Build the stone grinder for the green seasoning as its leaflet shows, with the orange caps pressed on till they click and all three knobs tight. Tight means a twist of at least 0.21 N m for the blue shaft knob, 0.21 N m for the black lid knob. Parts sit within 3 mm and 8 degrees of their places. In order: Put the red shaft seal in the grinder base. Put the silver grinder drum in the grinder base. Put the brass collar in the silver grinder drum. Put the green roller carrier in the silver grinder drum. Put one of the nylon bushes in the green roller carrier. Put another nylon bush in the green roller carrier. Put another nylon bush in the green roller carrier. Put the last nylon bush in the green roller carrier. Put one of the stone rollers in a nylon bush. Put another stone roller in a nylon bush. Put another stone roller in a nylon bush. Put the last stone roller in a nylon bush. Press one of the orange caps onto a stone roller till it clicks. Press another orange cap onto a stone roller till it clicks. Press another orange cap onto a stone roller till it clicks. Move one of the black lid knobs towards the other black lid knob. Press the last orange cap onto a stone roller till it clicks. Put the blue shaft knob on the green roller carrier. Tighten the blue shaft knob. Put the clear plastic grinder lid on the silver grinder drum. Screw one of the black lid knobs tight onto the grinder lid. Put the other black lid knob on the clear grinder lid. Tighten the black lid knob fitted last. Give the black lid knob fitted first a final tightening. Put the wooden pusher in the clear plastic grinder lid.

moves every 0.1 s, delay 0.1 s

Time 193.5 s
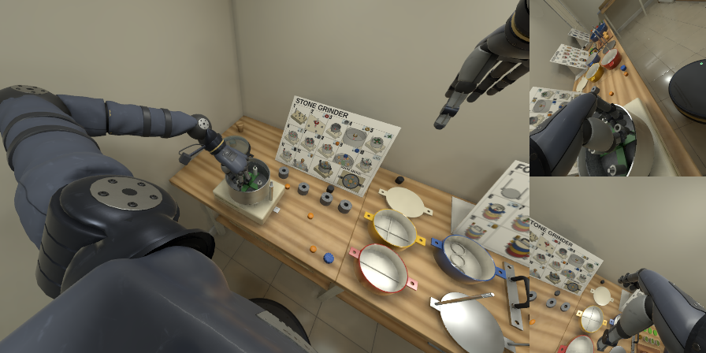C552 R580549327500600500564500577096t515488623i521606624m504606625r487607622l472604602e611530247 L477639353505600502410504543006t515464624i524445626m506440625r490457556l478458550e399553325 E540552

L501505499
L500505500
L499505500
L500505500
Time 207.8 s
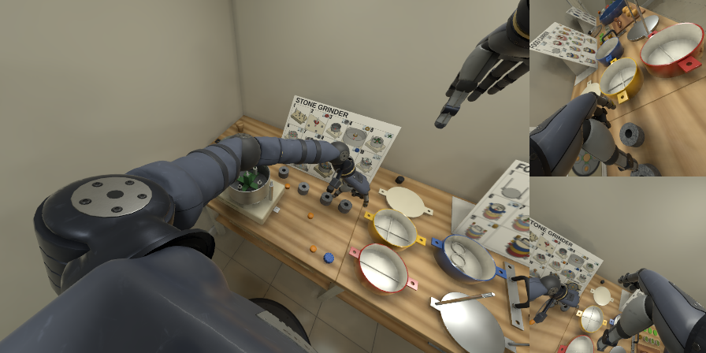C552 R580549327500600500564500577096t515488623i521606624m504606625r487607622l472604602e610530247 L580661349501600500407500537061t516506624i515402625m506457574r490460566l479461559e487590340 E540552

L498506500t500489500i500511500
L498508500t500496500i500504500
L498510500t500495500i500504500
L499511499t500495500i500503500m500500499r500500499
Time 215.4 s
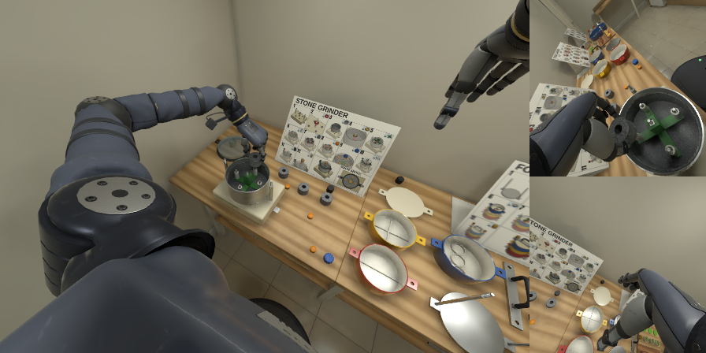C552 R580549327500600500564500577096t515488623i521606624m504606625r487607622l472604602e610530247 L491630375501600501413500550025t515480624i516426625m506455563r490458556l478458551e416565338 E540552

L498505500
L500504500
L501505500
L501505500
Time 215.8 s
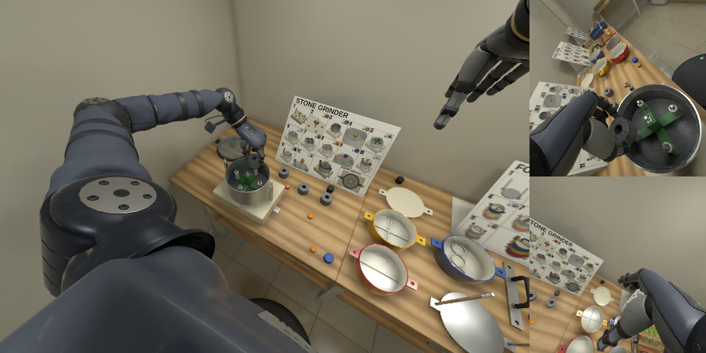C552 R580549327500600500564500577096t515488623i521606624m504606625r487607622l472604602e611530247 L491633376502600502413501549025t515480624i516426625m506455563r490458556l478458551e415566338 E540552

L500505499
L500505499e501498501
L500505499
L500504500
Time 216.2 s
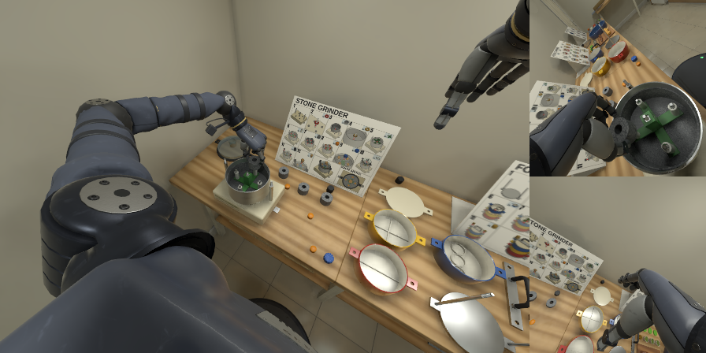C552 R580549327500600500564500577096t515488623i521606624m504606625r487607622l472604602e611530247 L491636376501600502413500549025t515480624i516426625m506455563r490458556l478458551e416566338 E540552

L500505500
L500505500
L500505499
L500505499
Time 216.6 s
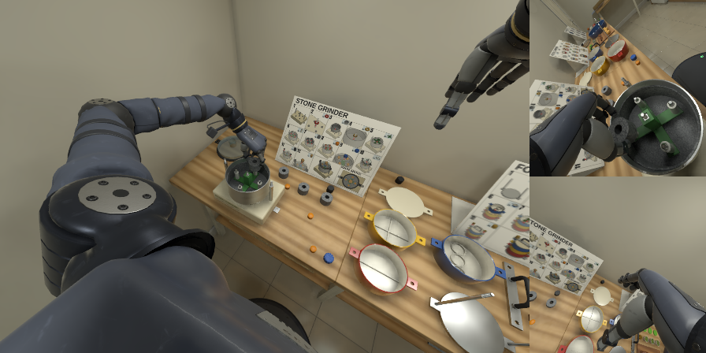C552 R580549327500600500564500577096t515488623i521606624m504606625r487607622l472604602e611530247 L491638376502600502413501549025t515480624i516426625m506455563r490458556l478458551e416567338 E540552

L500505499
L500499499
hold
hold
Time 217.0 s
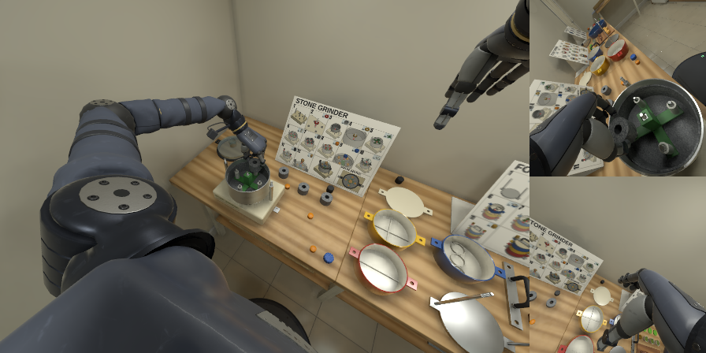C552 R580549327500600500564500577096t515488623i521606624m504606625r487607622l472604602e611530248 L491638376502600502413501549025t515480624i515426625m506455563r490458556l478458551e416567339 E540552

hold
hold
hold
Lt503482496r500499500
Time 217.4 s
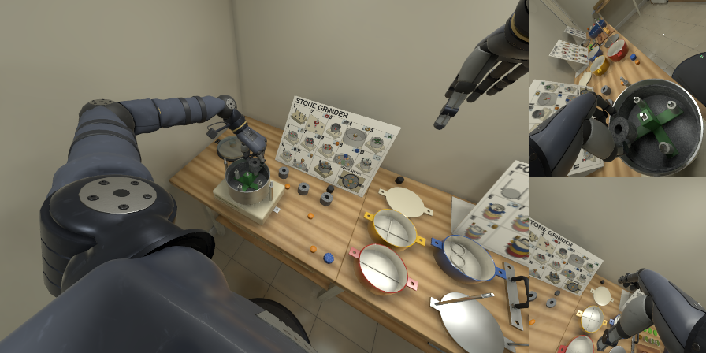C552 R580549327500600500564500577096t515488623i521606624m504606625r487607622l472604602e611530247 L491638375502600502413501549025t515480624i515426625m506455563r490458556l478458551e416567338 E540552

hold
hold
L500500499
hold
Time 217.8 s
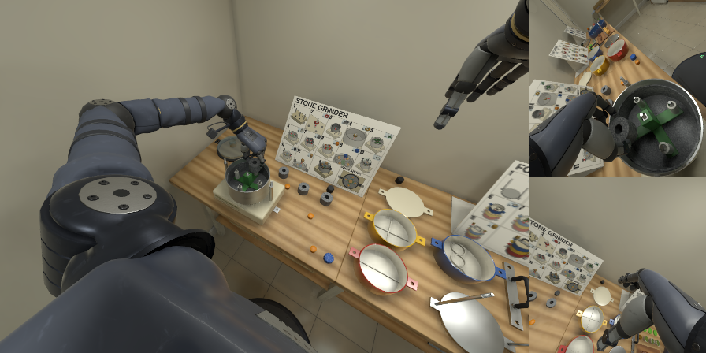C552 R580549327500600500564500577096t515488623i521606624m504606625r487607622l472604602e611530247 L491638375502600502413501549025t516480624i515426625m506455563r490457556l478458551e416567338 E540552

L500501500
hold
L500500501
hold
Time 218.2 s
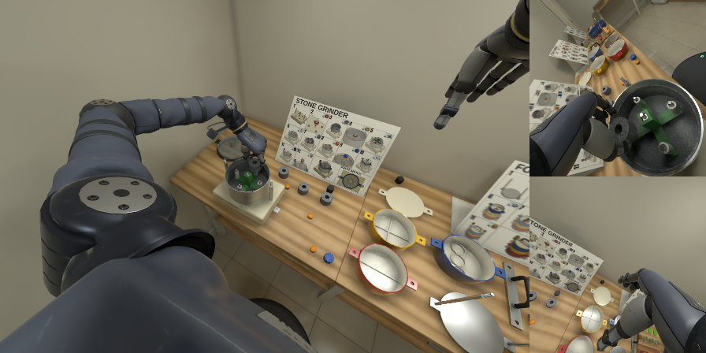C552 R580549327500600500564500577096t515488623i521606624m504606625r487607622l472604602e611530247 L491639376502600502413501549025t517480624i515426625m506455563r490457556l478458551e417567338 E540552

hold
L499500500t500482497
hold
L499501499
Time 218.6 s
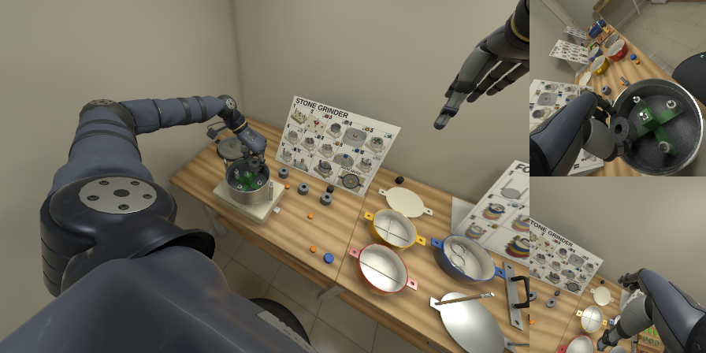C552 R580549327500600500564500577096t515488623i521606624m504606625r487607622l472604602e611530247 L491638376502600502413501549025t516481624i515426625m506455563r490457556l478458551e417567338 E540552

hold
L500500499
L501500499
hold
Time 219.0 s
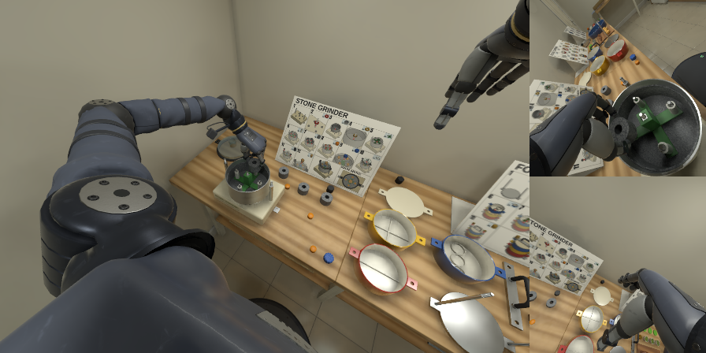C552 R580549327500600500564500577096t515488623i521606624m504606625r487607622l472604602e611530247 L491638375502600502413501549025t515481625i515426625m506455563r490457556l478458551e416567338 E540552

L501501500
hold
L500500500
hold
hold
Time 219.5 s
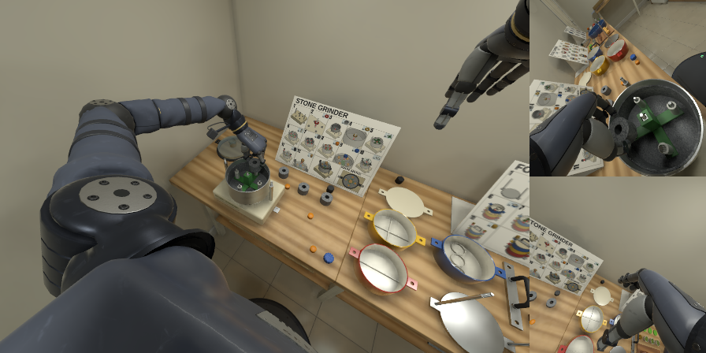C552 R580549327500600500564500577096t515488623i521606624m504606625r487607622l472604602e611530247 L491638375502600502413501549025t515481625i515426625m506455563r490457556l478458551e416567338 E540552

hold
L500501500
hold
hold
L500499500
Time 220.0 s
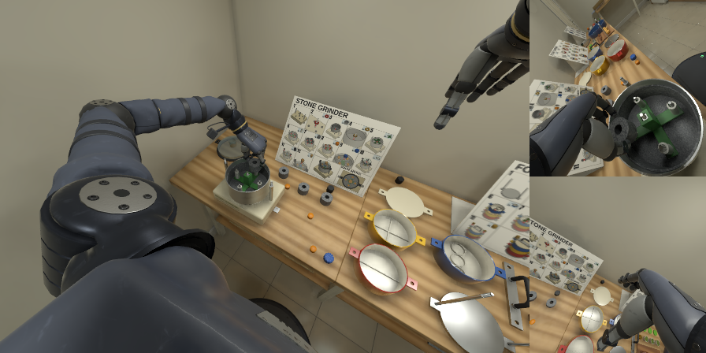C552 R580549327500600500564500577096t515488623i521606624m504606625r487607622l472604602e611530247 L491639376502600502413501549025t515481625i515426625m506455563r490457556l478458551e416567338 E540552

L500500499
L500499499
L499498500
L499499501
L500501501
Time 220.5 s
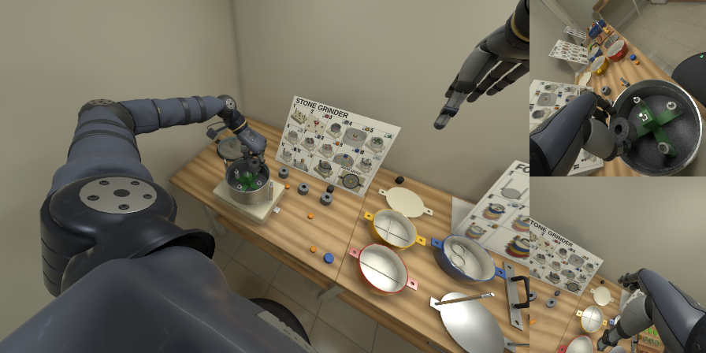C552 R580549327500600500564500577096t515488623i521606624m504606625r487607622l472604602e611530247 L490638375501600502413500549025t515481625i515426625m506455563r490457556l478458551e416567338 E540552

hold
L500502500
L500502499
hold
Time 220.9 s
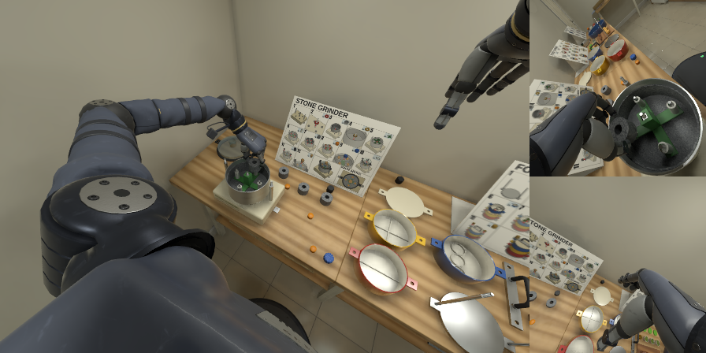C552 R580549327500600500564500577096t515488623i521606624m504606625r487607622l472604602e611530247 L491639376502600502413501549025t515481625i515426625m506455563r490457556l478458551e416567338 E540552

L500502500
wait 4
L500501500
L500499500
L500500500
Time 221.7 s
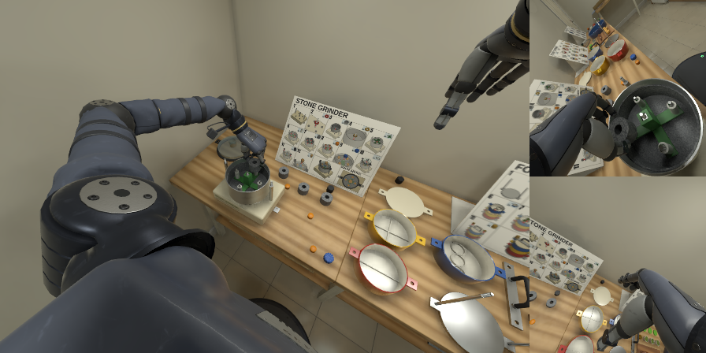C552 R580549327500600500564500577096t515488623i521606624m504606625r487607622l472604602e611530248 L491639376502600502413501549025t515481625i515426625m506455563r490457556l478458551e416567338 E540552

L501501500
L501502500
L500502500
hold
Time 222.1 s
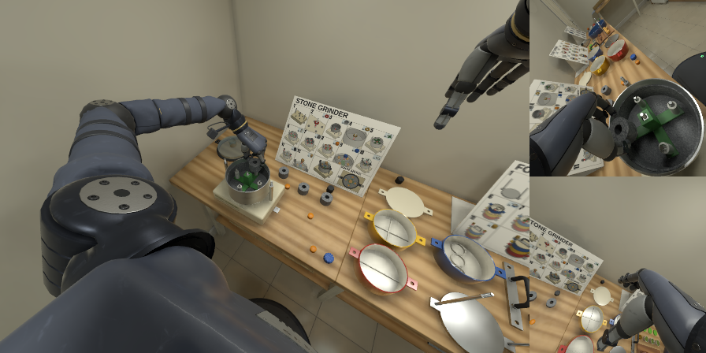C552 R580549327500600500564500577096t515488623i521606624m504606625r487607622l472604602e611530247 L491639376502600502413501549025t515481625i515426625m506455563r490457556l478458551e417567339 E540552

L500501500
L501501499
L501500499
L501499499
L500499498
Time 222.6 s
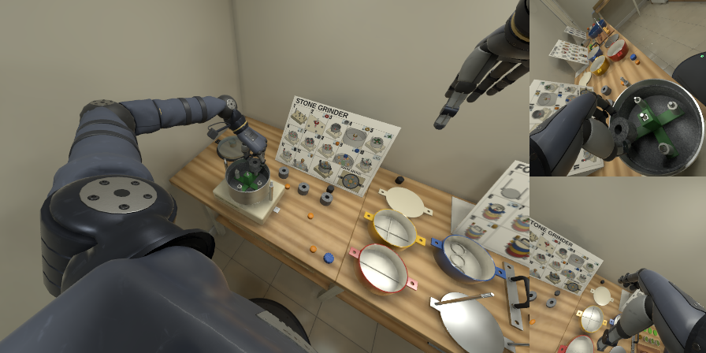C552 R580549327500600500564500577096t515488623i521606624m504606625r487607622l472604602e611530247 L491638376502600502413501549025t515481625i515427625m506455563r490457556l478458551e417567338 E540552

hold
L499498499
hold
L500500500
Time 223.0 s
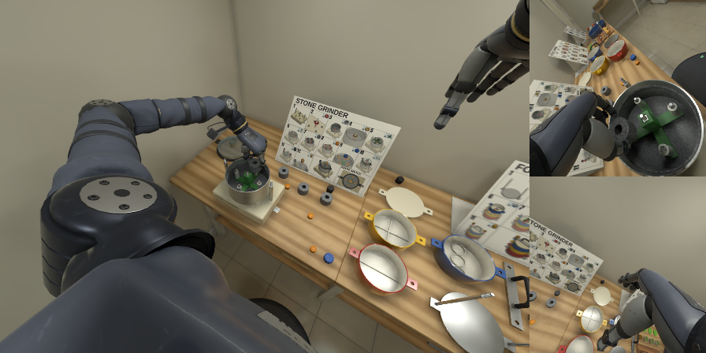C552 R580549327500600500564500577096t515488623i521606624m504606625r487607622l472604602e611530247 L491638375501600502413500549025t515481625i515426625m506455563r490457556l478458551e416567338 E540552

L500502500
hold
L500502500
hold
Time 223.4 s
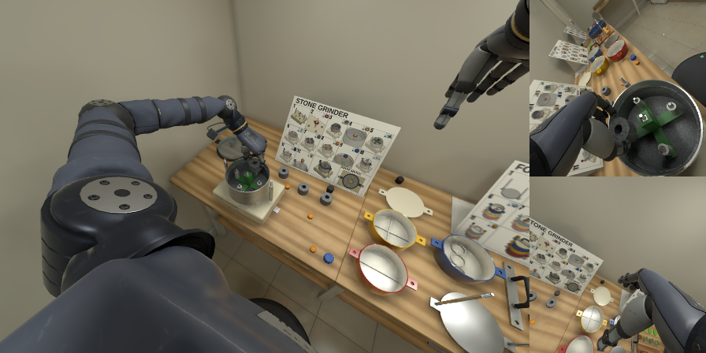C552 R580549327500600500564500577096t515488623i521606624m504606625r487607622l472604602e611530247 L491639375502600502413501549025t515481625i515426625m506455563r490457556l478458551e416567338 E540552

L500502499
hold
hold
hold
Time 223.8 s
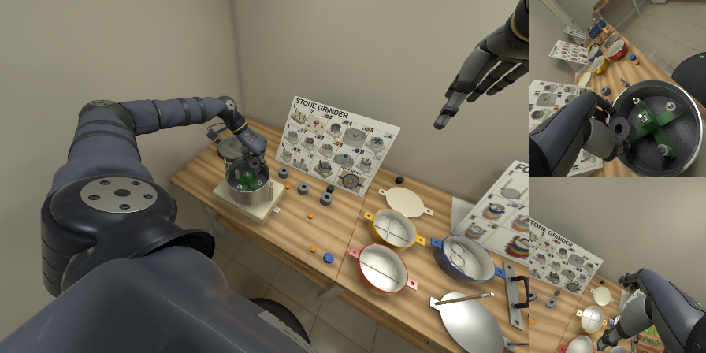C552 R580549327500600500564500577096t515488623i521606624m504606625r487607622l472604602e611530248 L491639375502600502413501549025t515481625i515426625m506455563r490457556l478458551e416567338 E540552

L500500500t503482496
L500501500
L500501500
L500501500
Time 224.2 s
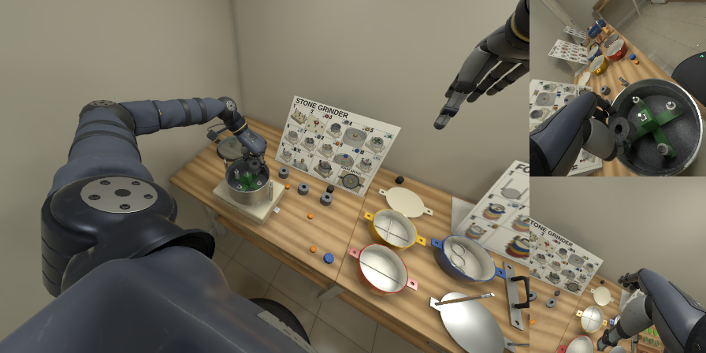C552 R580549327500600500564500577096t515488623i521606624m504606625r487607622l472604602e611530247 L491640375501600502413501549025t516481625i515426625m506455563r490457556l478458551e416568338 E540552

L500502500
L500502499
L500502499
hold
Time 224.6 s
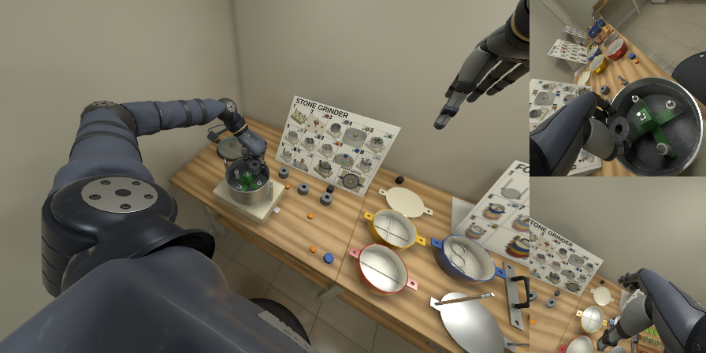C552 R580549327500600500564500577096t515488623i521606624m504606625r487607622l472604602e611530247 L491641375502600502413501549025t517481625i515426625m506455563r490457556l478458551e417568338 E540552

L500501500t500482496
L500502500
L500502499
L500502499
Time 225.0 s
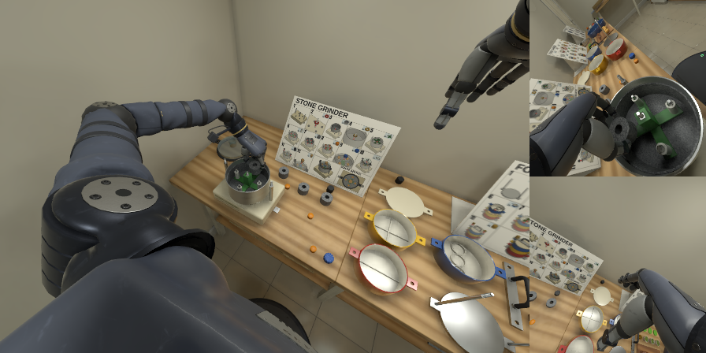C552 R580549327500600500564500577096t515488623i521606624m504606625r487607622l472604602e611530247 L491642375502600502413501549025t516480625i515426625m506455563r490457556l478458551e417568338 E540552

L500502500
L500502500
hold
L500502500
